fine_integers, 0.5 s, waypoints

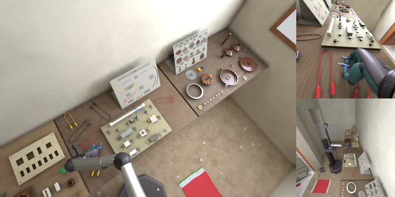R 584 247 24, 44 -4 -90, -9 -100 0, 0, tips 17 35 106, 19 57 108, 7 44 66, -10 42 59, -21 41 53. Base. Camera 355 14 1323, 35 -20 -91, -31 -95 9
58367,24655,2383,30342,-1317,7135,20,1739,3501,10601,1852,5651,10770,663,4391,6622,-999,4172,5880,-2135,4091,5329,0,0,0

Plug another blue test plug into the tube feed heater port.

58349,24620,3092,30343,-1317,7137,0,1880,4088,10319,1958,4976,10478,664,4489,6327,-1002,4269,5682,-2135,4191,5129,14,-9,-1
